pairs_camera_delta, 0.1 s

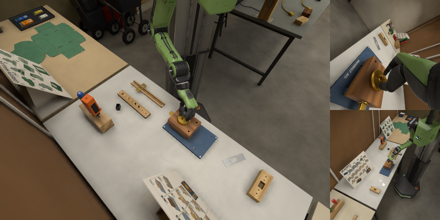R 93 30 804, -27 78 57, 68 57 -46, 14, tips 15 26 125, 15 67 126, 7 43 71, -10 40 65. Base. Camera 806, 1 -54 -84

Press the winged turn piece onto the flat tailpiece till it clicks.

position x=+0 y=+0 z=+0 rotation rx=+0.0 ry=+0.0 rz=+0.1 grip=-1 thumb thumb_x=+0 thumb_y=+0 thumb_z=+0 index index_x=+0 index_y=+0 index_z=+0 middle middle_x=-1 middle_y=+0 middle_z=+2 ring ring_x=+0 ring_y=+0 ring_z=+1 | base forward=+0 left=+0 turn_left=+0.0
